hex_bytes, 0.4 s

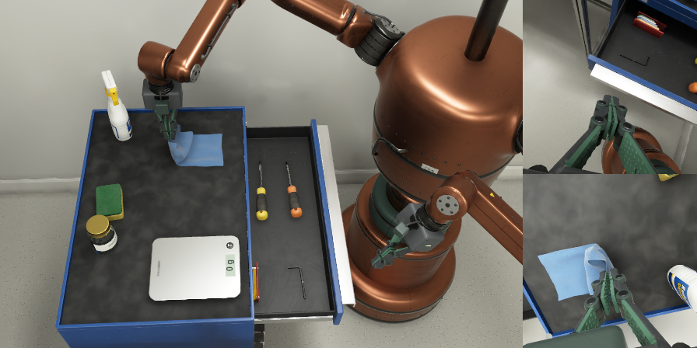R -226 1182 991, 0 100 0, -100 0 -5, 3. L 314 1205 616, -42 90 -10, -23 0 97, 0. Camera 1369, 2 81 59, 100 -2 0

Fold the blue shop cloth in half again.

80C89A82372C7F57FEF4A800800800800800800FFD
